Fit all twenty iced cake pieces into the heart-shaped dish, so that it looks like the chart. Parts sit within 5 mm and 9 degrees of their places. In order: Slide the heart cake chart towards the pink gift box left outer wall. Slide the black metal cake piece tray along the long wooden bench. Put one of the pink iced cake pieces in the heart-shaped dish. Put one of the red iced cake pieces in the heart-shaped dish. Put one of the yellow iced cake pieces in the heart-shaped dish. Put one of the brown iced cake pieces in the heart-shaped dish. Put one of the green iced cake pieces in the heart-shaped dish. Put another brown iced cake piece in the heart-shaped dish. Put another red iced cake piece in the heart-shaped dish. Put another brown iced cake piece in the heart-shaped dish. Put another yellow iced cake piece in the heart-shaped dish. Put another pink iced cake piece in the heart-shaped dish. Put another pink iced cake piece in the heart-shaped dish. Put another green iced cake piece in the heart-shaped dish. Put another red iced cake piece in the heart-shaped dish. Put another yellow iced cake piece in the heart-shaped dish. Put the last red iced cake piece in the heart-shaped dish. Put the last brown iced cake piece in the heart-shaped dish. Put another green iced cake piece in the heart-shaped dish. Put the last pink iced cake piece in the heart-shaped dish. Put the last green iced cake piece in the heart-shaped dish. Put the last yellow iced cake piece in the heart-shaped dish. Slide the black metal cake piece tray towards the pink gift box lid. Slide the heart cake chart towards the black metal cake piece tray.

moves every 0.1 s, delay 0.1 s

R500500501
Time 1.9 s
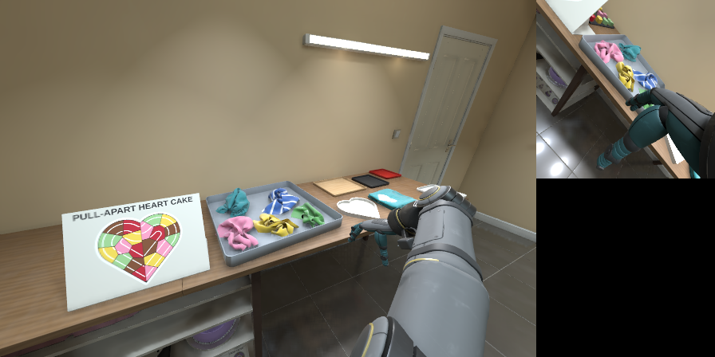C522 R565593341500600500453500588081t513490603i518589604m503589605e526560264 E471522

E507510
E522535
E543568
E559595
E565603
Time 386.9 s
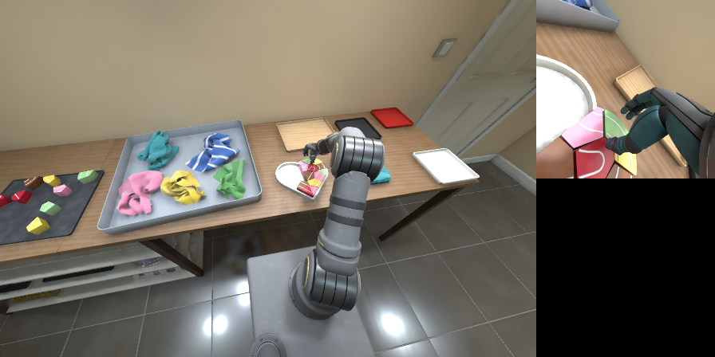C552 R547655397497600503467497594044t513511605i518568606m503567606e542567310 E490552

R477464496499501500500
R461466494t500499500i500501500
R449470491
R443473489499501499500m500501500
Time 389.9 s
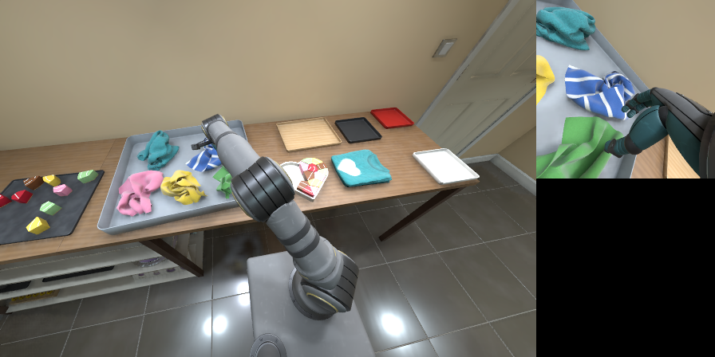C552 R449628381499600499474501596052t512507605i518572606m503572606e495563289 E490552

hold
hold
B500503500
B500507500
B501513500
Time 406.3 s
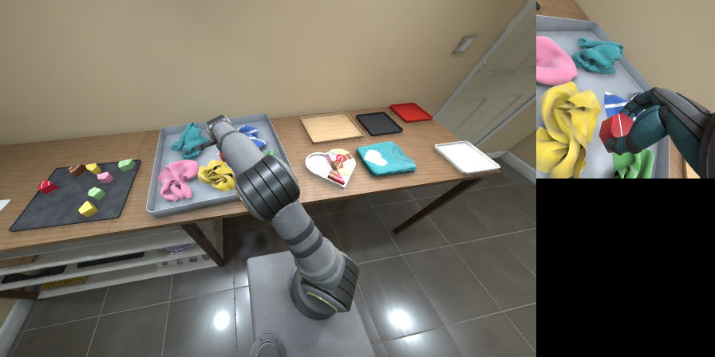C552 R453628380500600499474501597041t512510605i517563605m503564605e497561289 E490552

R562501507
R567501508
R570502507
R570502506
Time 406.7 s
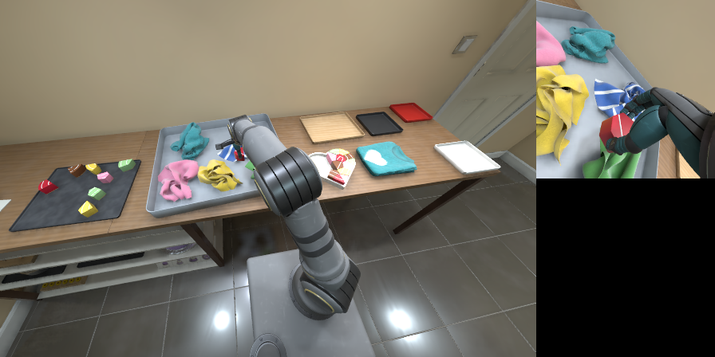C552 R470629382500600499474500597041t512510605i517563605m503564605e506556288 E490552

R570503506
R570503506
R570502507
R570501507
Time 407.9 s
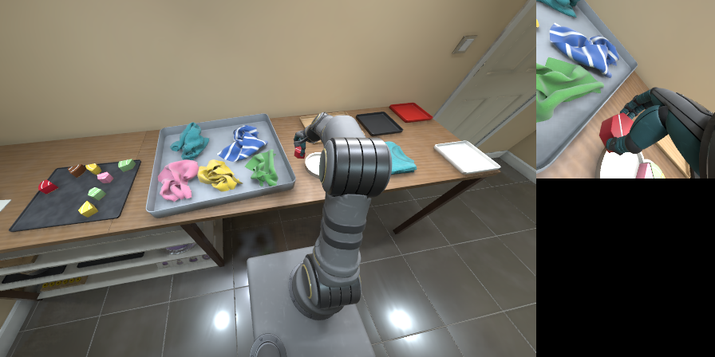C552 R533631387499600499475501597041t512511605i517563605m503564605e530553292 E490552

R569502506
R569503505
R568506505
R560519505501500499500
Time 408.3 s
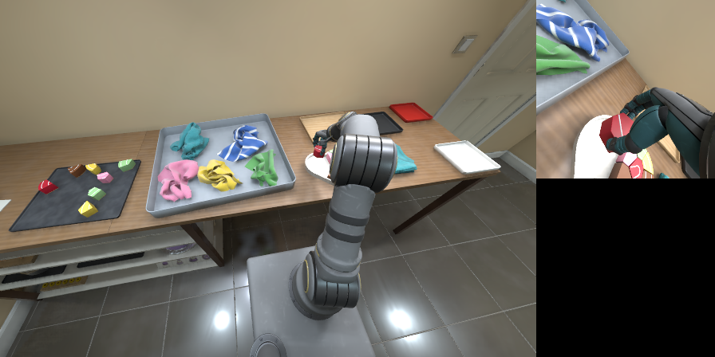C552 R554631388499600499475501597041t512511605i517563605m503564605e536556297 E490552

R549533504501500498500
R532544503501500497500
R517547501
R507540500
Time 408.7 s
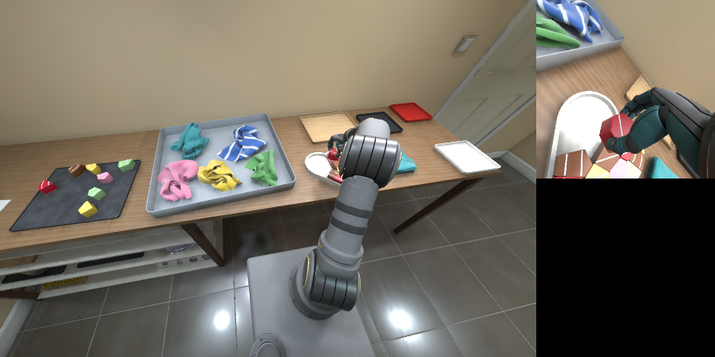C552 R571639389501600500475500597041t512511605i517563605m503564605e543561303 E490552

R501530500500501498500
R500518500
hold
hold
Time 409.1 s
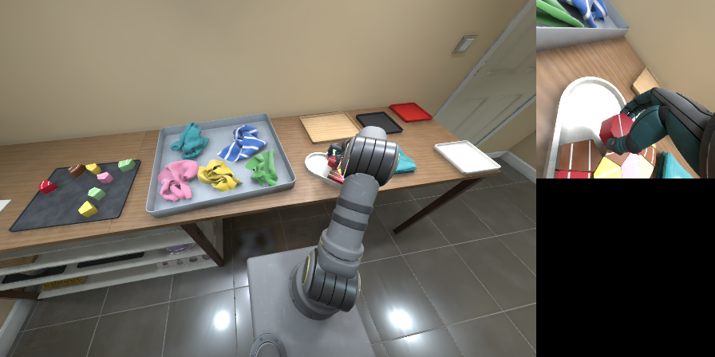C552 R573650389503600500476501597041t512511605i517563605m503564605e546565306 E490552

hold
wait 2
R500500500
R500501500500500501500
R500502500
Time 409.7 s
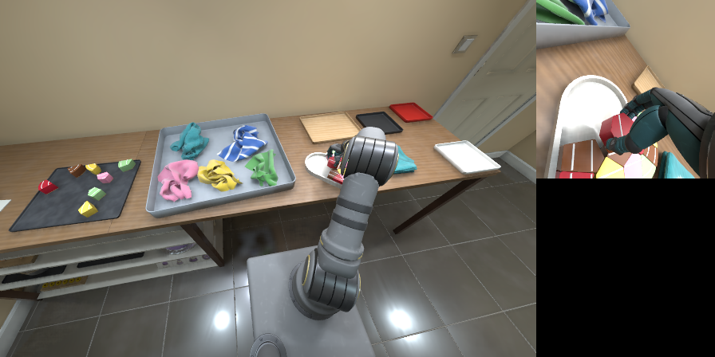C552 R572651389503600500476501597041t512511605i517563605m503564605e546565307 E490552

R500504500500501502500
R500505501
R500506501
R500506500
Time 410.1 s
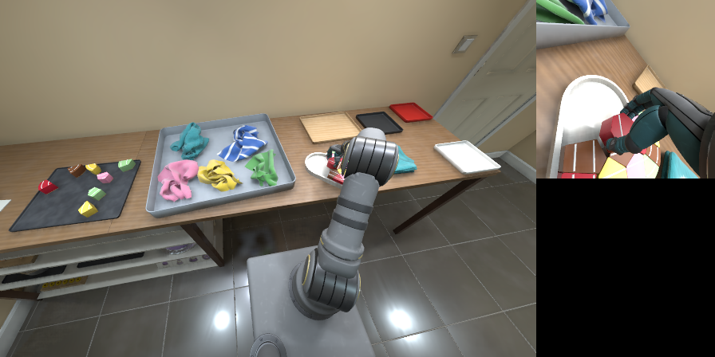C552 R572652389502600500476501597041t512511605i517563605m503564605e546565307 E490552

R500507500
R500507500
R500507500
R500506500
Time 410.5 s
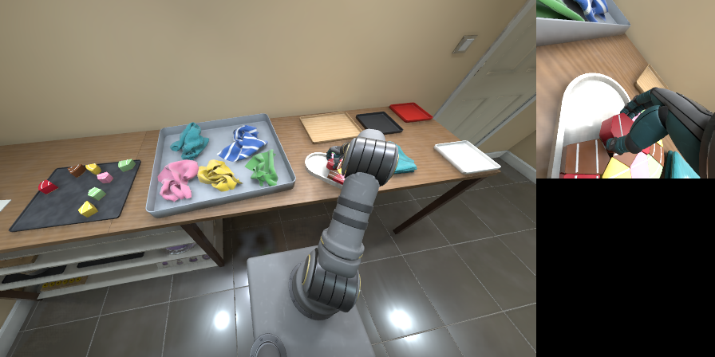C552 R572654389501600500477500597041t512511605i517563605m503564605e547566307 E490552

R500506500
R501505499t501507499i501498500m500497500
R502504499
R502503498
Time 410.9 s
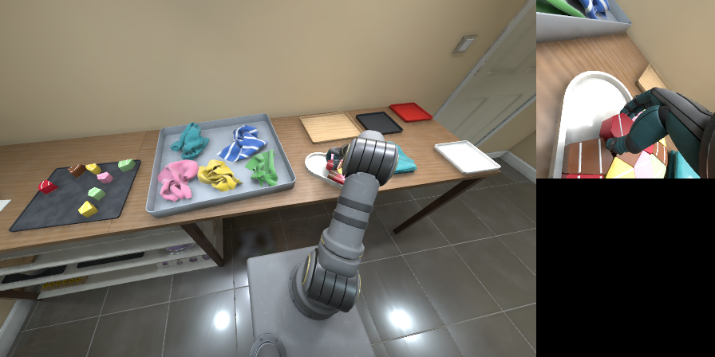C552 R572656389501600500477500597040t512511605i518564605m503565606e548567308 E490552

hold
R501501499
hold
hold
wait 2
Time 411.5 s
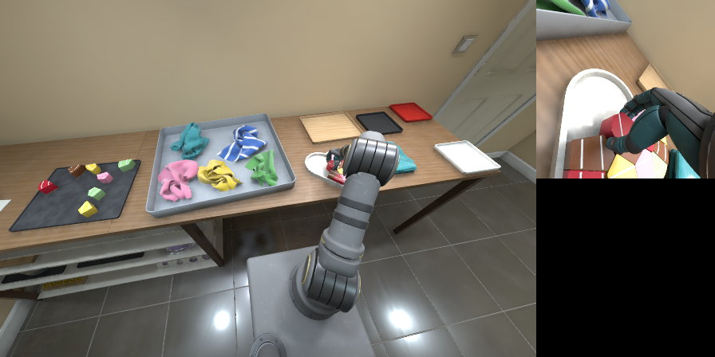C552 R573657389501600500477500597040t513511604i518564606m503565606e548567308 E490552

R500500500
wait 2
R500500499
R500499499
hold
Rt500504500m500497499
Rt500501500i500499500m500499500
Rt500499500i500501500m500501500
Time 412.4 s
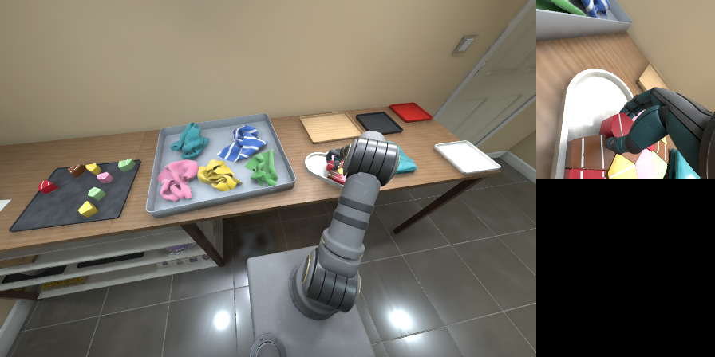C552 R573657389501600500477500597041t513511605i518564606m503565606e548567308 E490552

Rt500499500i500502500m500502500
Rt500499500i500502500m500502500
Rt500498500i500503500m500503500
Ri500505500m500504500
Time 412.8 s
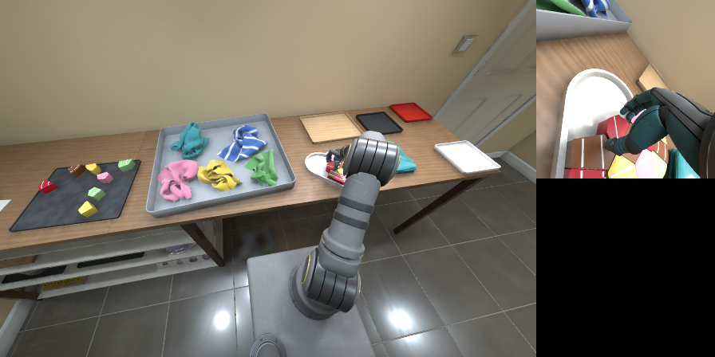C552 R573657389501600500477500597044t513510605i518566606m503567606e548567308 E490552

Rt500499500i500504500m500503500
Rm500501500
Rt500501500i499500500
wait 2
R500495500
R500488500499501500500
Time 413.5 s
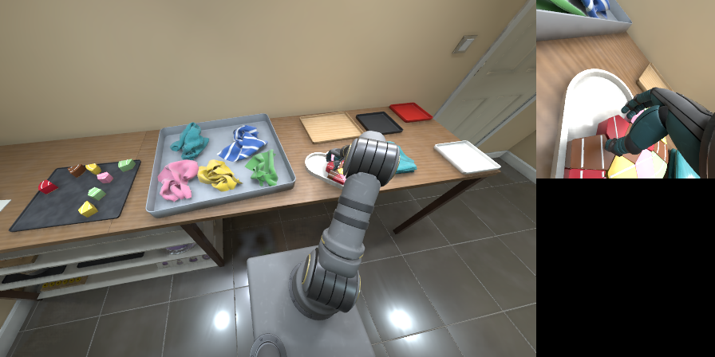C552 R573657389501600500477500597048t513509605i517570606m503570606e548567308 E490552

R497476500
R492467499500502500500
R477465497500506500500
R462467495500510500500
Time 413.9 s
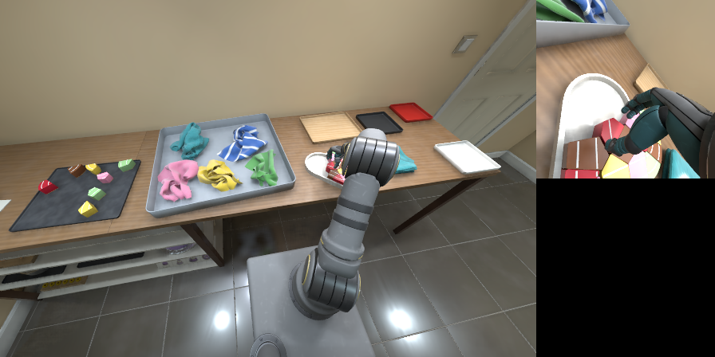C552 R572651389501600499478501597048t513509605i517569606m503570606e546565306 E490552

R449471494500513500500
R442474494500514500500
R440476493500515501500
R439477493500515501500t500499500i500501500
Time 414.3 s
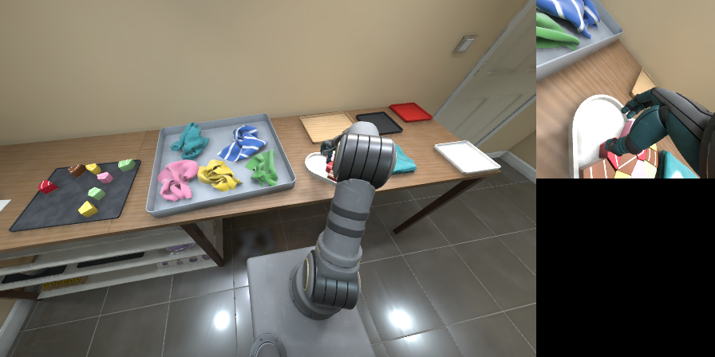C552 R559642387502600499489501599048t513509605i517569606m503570606e537557299 E490552

R439477493500515501500
R438476493500515501500
R437478493500515501500e459494476
R437480493500516501500
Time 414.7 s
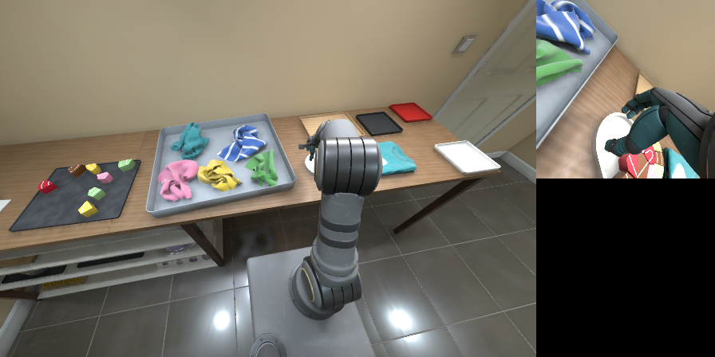C552 R541635385501600499505501600049t513509605i517570606m503570606e525553292 E490552

R436484493500516500500
R435487493500516500500
R434491493501517500500
R433494493501517500500m501501500
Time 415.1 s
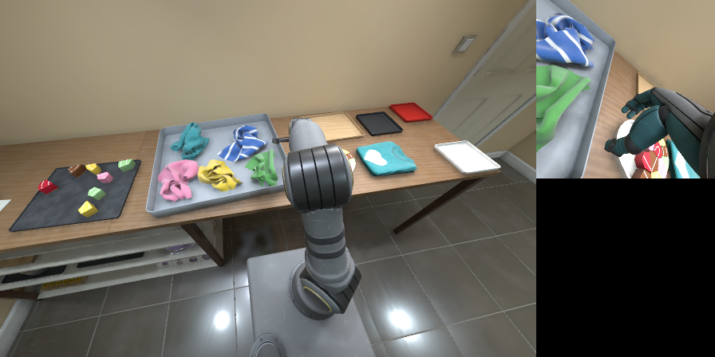C552 R521630383500600499521501598049t513508605i517570606m503570606e512552286 E490552

R433498492501517500500
R434500492500516500500
R435500492500516500500
R436500492500516500500
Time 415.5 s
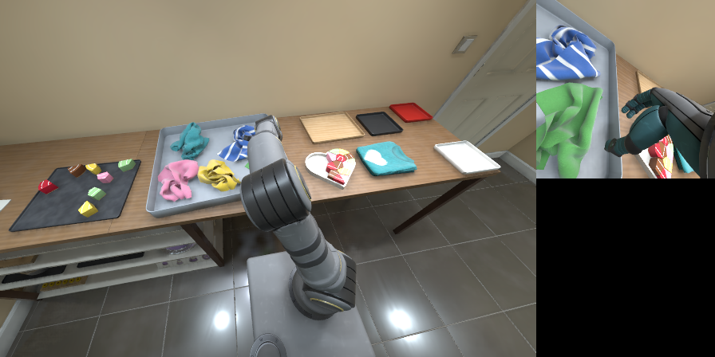C552 R501628381500600500538500592050t512508605i517570606m504571606e498557282 E490552

R440500492500515500500
R446500493500514500500
R459500494500511500500
R471500496
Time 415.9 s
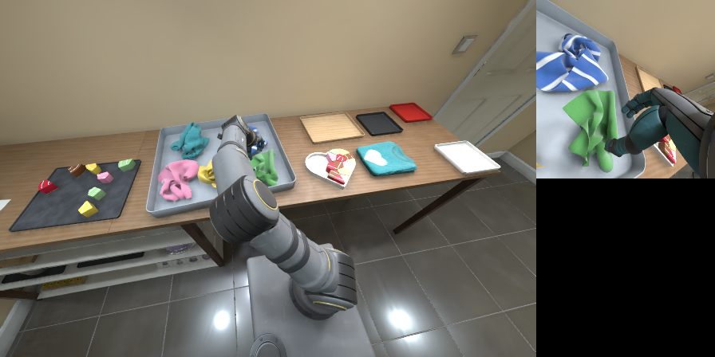C552 R482628379500600500553500585050t512508605i517570606m504571606e487565280 E490552

R484500498500504500500
hold
hold
hold
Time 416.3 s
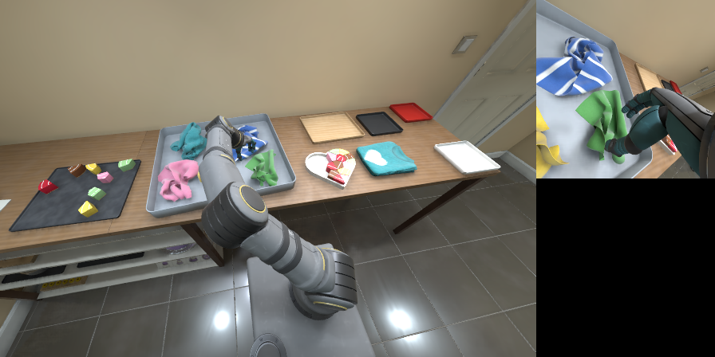C552 R475628378500600500558500581050t512508605i517570606m504571606e483569281 E490552

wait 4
R502499501
hold
hold
B500501500
B499506500
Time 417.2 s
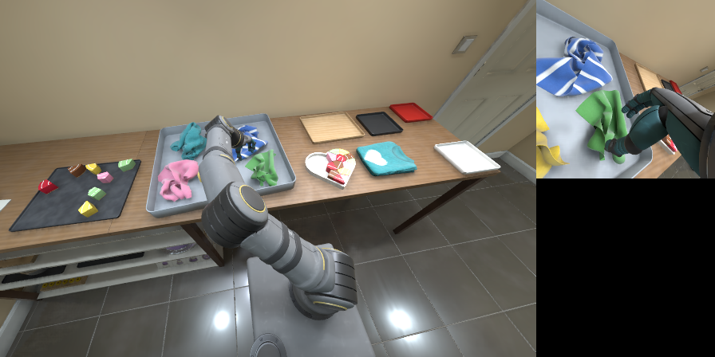C552 R475628378500600500558500581050t512508605i517570606m504571606e483569281 E490552

B499513500
B498520500
B498527500
B497534500
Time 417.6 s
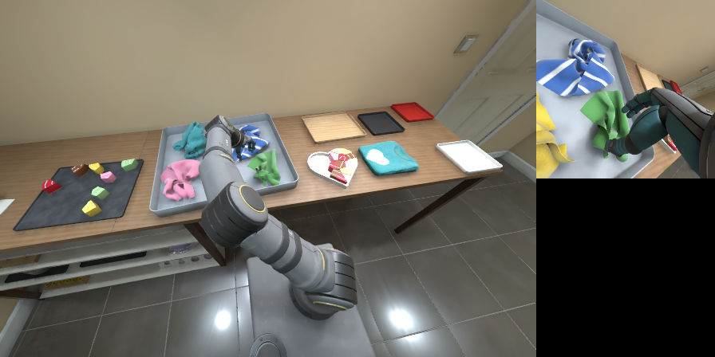C552 R475628378500600500558500581050t512508605i517570606m504571606e483569281 E490552

B496541500
B495547500
B495552500
B495557500
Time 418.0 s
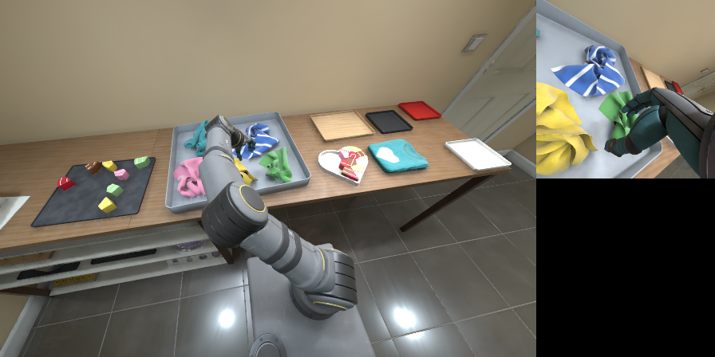C552 R475628378500600500558500581050t512508605i517570606m504571606e483569281 E490552

B495562500
B494567500
B493570500
B493573500
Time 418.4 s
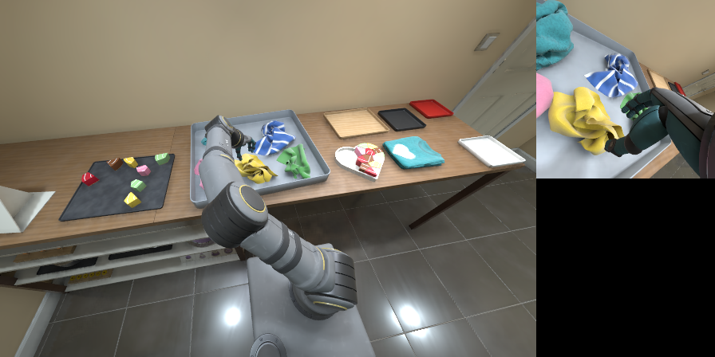C552 R475628378500600500558500581050t512508605i517570606m504571606e483569281 E490552

B493575500
B493576500
B493577500
B493577500
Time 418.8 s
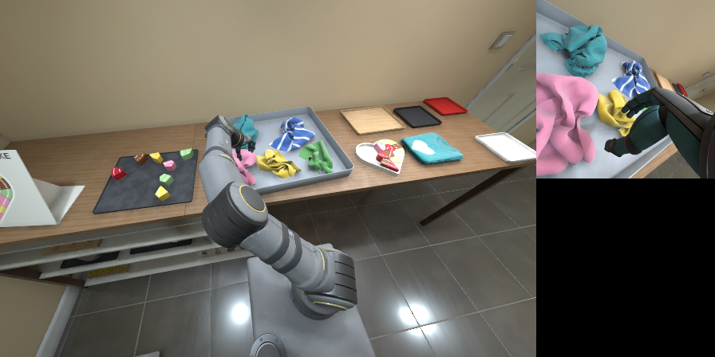C552 R475628378500600500558500581050t512508605i517570606m504571606e483569281 E490552

B493577500
B493576500
B493574500
B494572500
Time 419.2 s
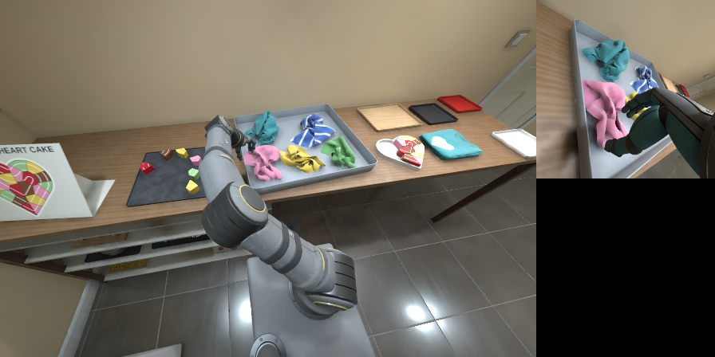C552 R475628378500600500558500581050t512508605i517570606m504571606e483569281 E490552

B494568500
B494565500
B494560500
B495555500
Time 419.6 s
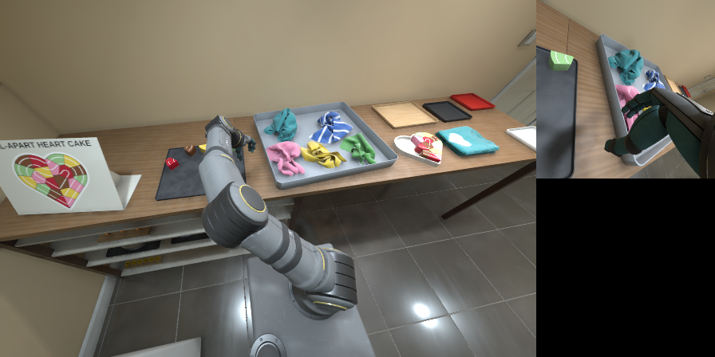C552 R475628378500600500558500581050t512508605i517570606m504571606e484569281 E490552

B496550500
B496544500
B496538500
B497531500
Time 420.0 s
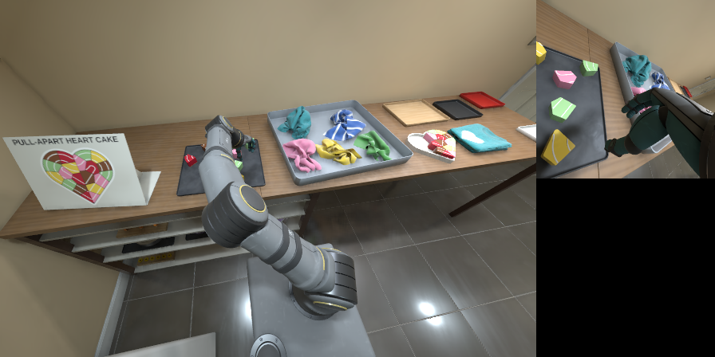C552 R475628378500600500558500581050t512508605i517570606m504571606e484569281 E490552

B498525500
B499517500
B499510500
hold
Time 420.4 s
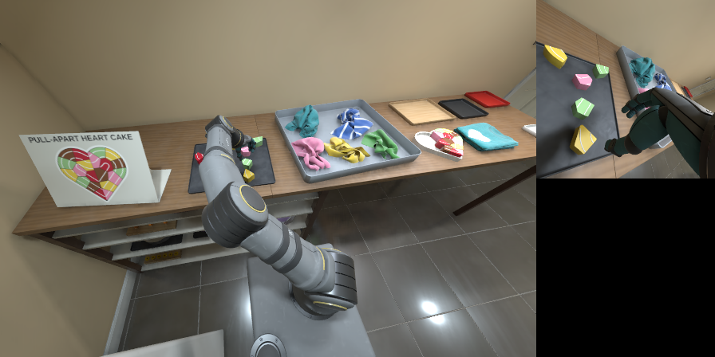C552 R475628378500600500558500581050t512508605i517570606m504571606e484569281 E490552

hold
hold
hold
R500504500
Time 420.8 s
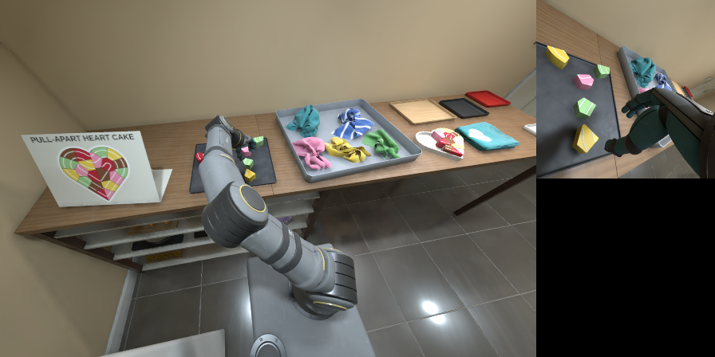C552 R475628378500600500558500581050t512508605i517570606m504571606e483569281 E490552

R501509500
R502519500
R503529500
R503539500500500501500
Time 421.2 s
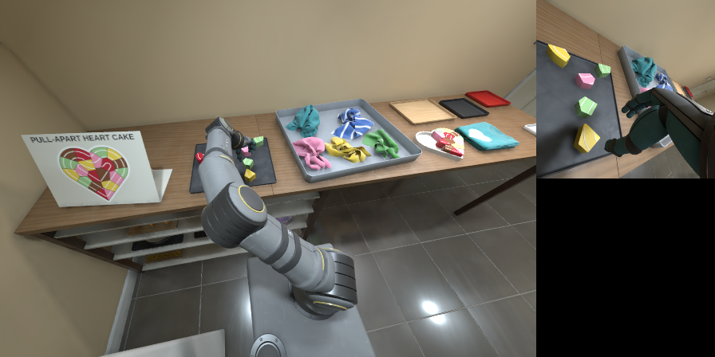C552 R475631378500600500558500581050t512508605i517570606m504571606e483570281 E490552

R503546499
R502547499
R502544499
R501534500
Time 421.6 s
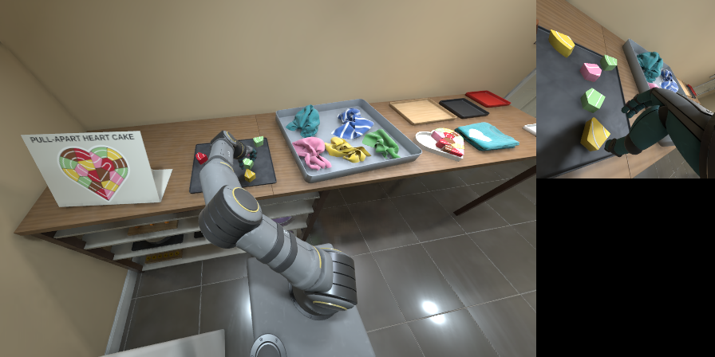C552 R475643378500600500558500581050t513508605i517570606m504571606e480574282 E490552

R502524500
R501514501
hold
hold
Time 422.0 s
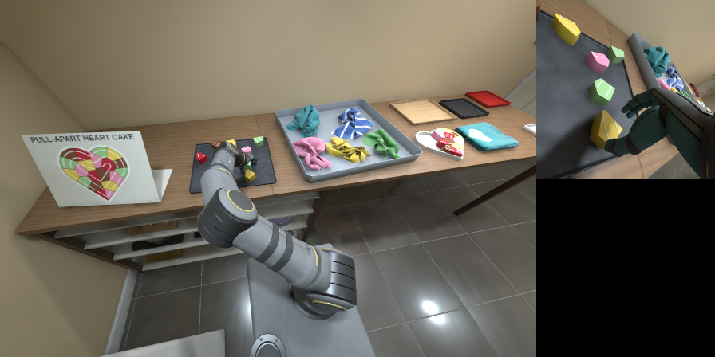C552 R475652378500600500558500581050t513508605i517570606m504571606e478577284 E490552

R501500500
hold
hold
R501501500
R501502500
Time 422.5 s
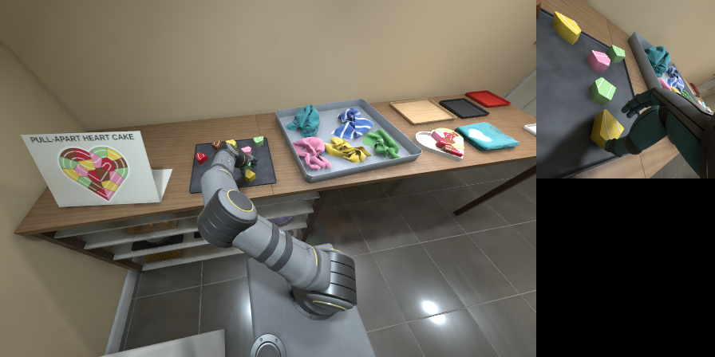C552 R475653378500600500558500581050t513508605i517570606m504571606e478577284 E490552

R501506500
R501508500
R502512500501500500500
R502513500
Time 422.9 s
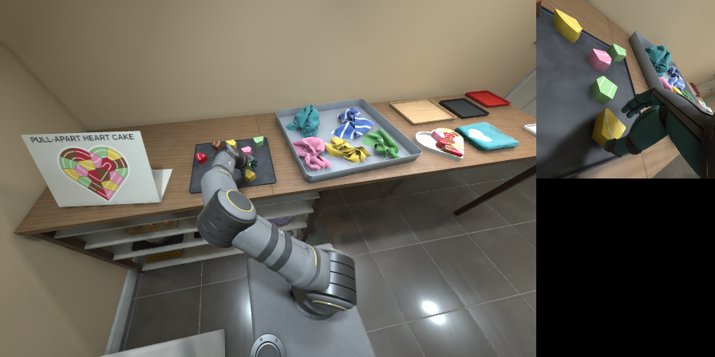C552 R475655378500600500558500581050t513508605i517570606m504571606e478578284 E490552

R502514500
R501512500
R501510500
R501507500
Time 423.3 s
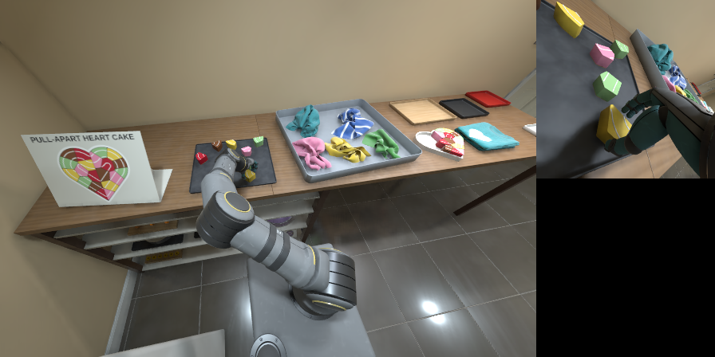C552 R476659378500600501558500581050t513508605i517570606m504571606e477580284 E490552

hold
hold
hold
hold
hold
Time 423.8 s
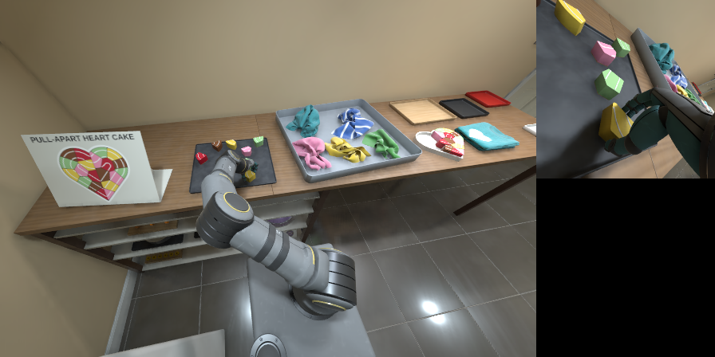C552 R476660378500600501558500581050t513508605i517570606m504571606e476581285 E490552

hold
hold
R500500500
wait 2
Rt500505500i500496500m500495500
hold
Ri500496500m500494500
Rt500504500i500495500m500494500
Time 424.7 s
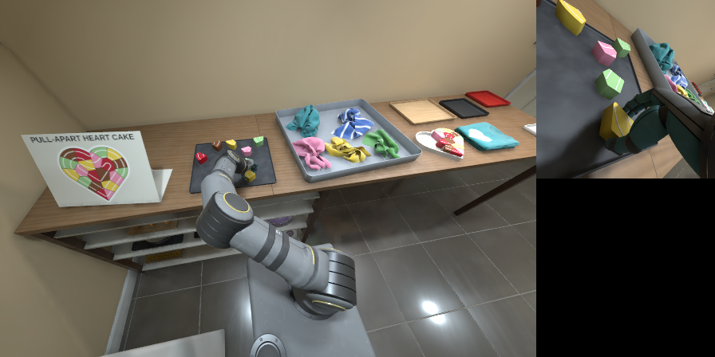C552 R475661378500600501558500581043t513511605i517568606m504567606e476581285 E490552

Rt500504500i500495500m500494500
Rt500499500i500494500m500499499
Rt500503500i500498500m500498499
Rt500507499i500498499
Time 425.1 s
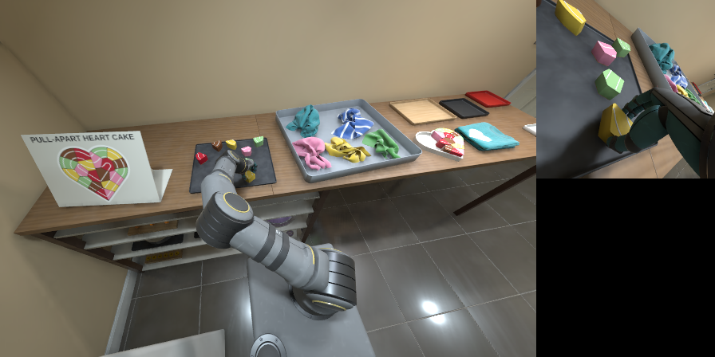C552 R475661378500600501558500581038t513512605i517563606m504563606e476581285 E490552

hold
Rt501507499i500497499m500497499
hold
Rm500496499
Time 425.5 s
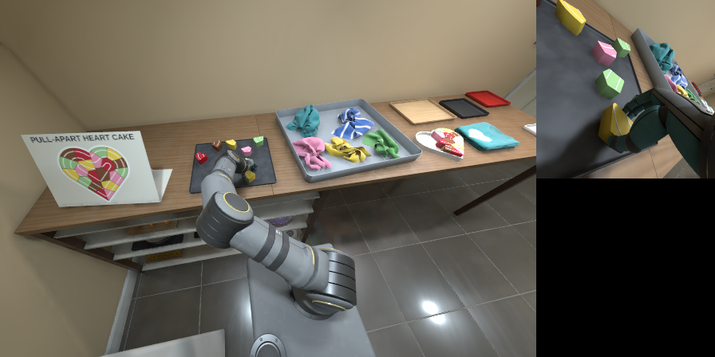C552 R475661378500600501558500581037t513514605i517564605m504563605e476581285 E490552

Ri500496500
R501497501
R501493501
R501485501
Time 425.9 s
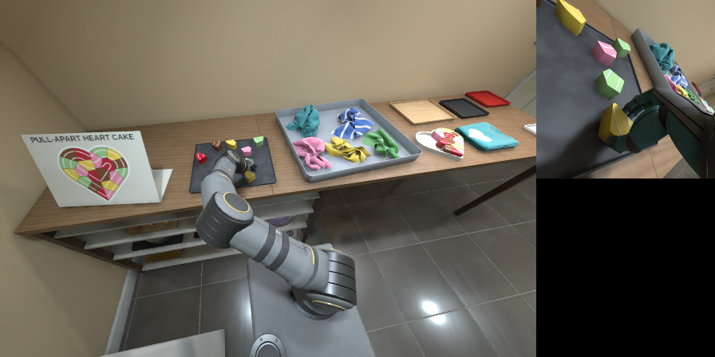C552 R475661378500600501558500581037t513513604i518563605m504562605e476581285 E490552

R501475500
R501465500
R502456500
R502450501
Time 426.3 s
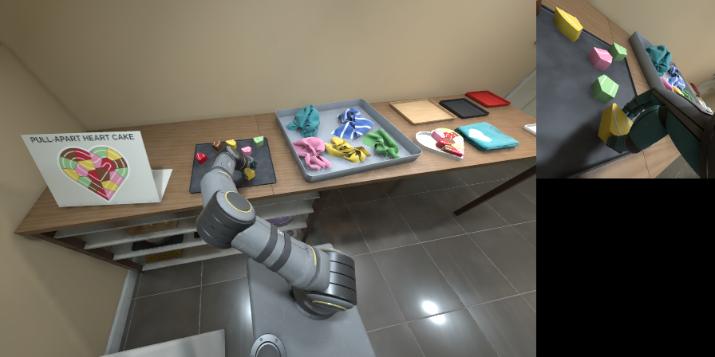C552 R475655378500600501558500581037t513513604i518563606m504562605e478578283 E490552

R503447501
R502449500
R502452500
R501460500
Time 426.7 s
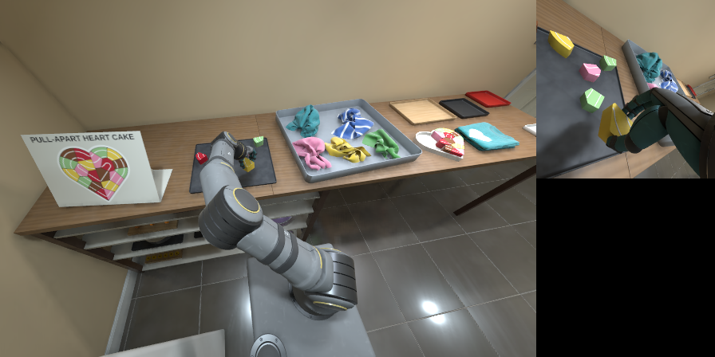C552 R476639378500600501558500581037t513513604i518563606m504562605e481571281 E490552

R501470501
R501481501
hold
Rt499506499
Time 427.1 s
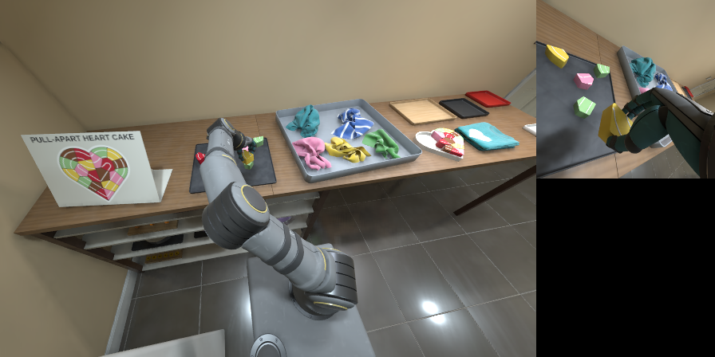C552 R476629378500600501558500581037t513513604i518563606m504562605e484568280 E490552

hold
R501499500
hold
hold
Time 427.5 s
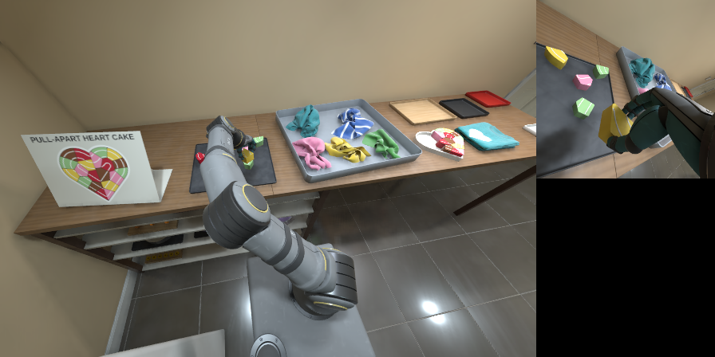C552 R476628378500600501558500581037t512513604i518563606m504562605e484568280 E490552

B500499500
B500495500
B501488500
B502480500
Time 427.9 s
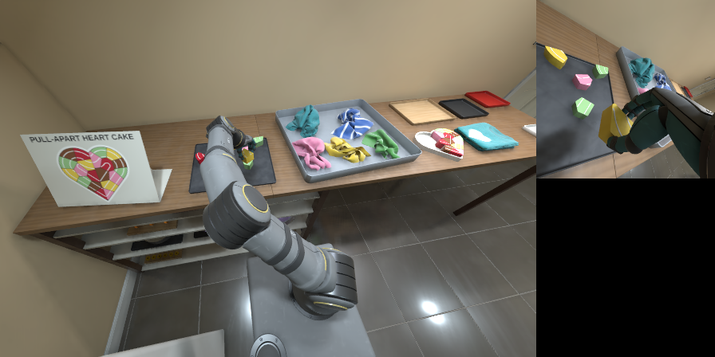C552 R476628378500600501558500581037t512513604i518563606m504562605e484568280 E490552

B503474500
B504467500
B504461500
B504455500
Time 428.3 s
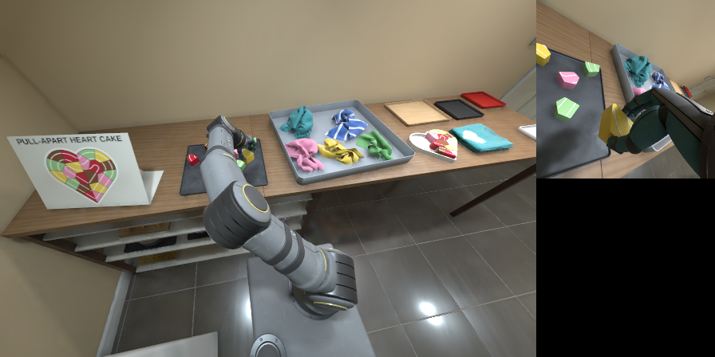C552 R476628378500600501558500581037t512513604i518563606m504562605e483568280 E490552

B505450499
B506445499
B506440500
B506436500
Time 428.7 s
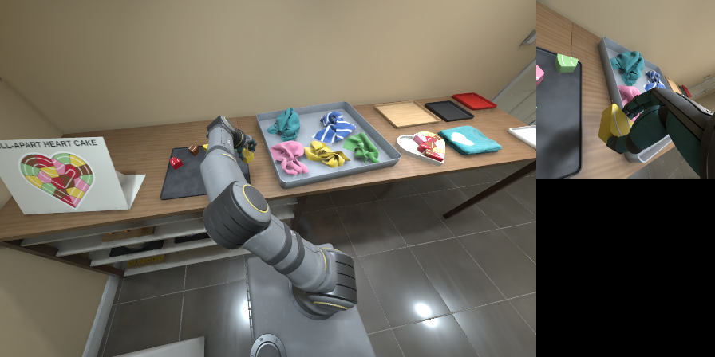C552 R476628378500600501558500581037t512513604i518563606m504562605e482568279 E490552

B507432500
Rt501507500m500497500 B507429499
B507426499
B508425499
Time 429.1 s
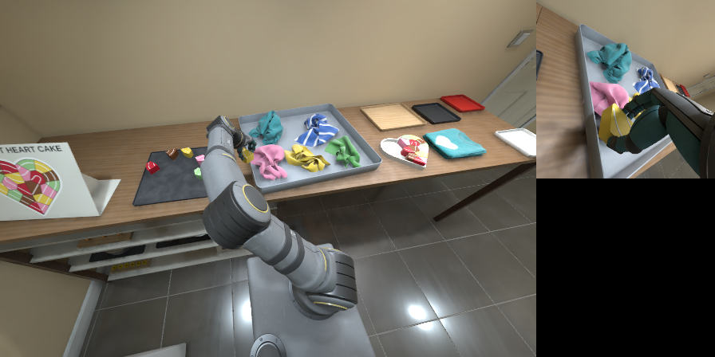C552 R476628378500600501558500581037t512513605i518563606m504562606e481568279 E490552

B508423500
B508422500
B508422500
B508423500
